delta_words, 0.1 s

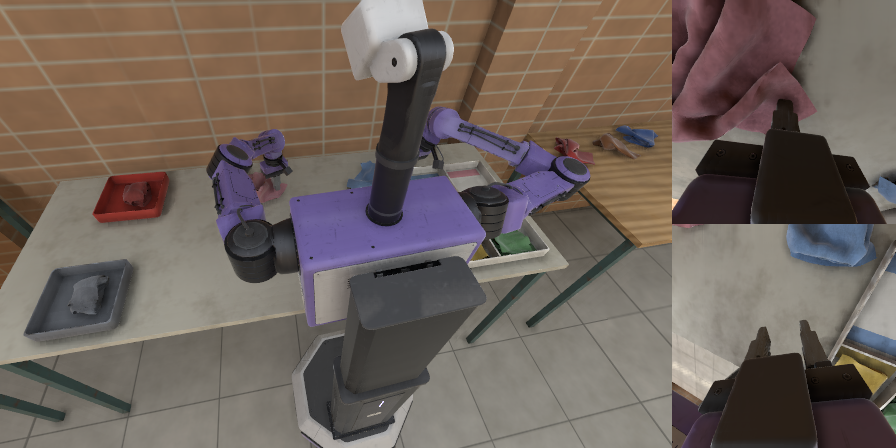R 224 651 794, -41 91 10, 74 27 61, 44. L -211 852 922, -2 100 -1, 84 2 54, 0. Base. Camera 1667, 2 76 65, 100 -3 0

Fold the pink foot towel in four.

R down 1 away 1 tipaway 0 L right 1 up 4 tipaway 0 B500500500
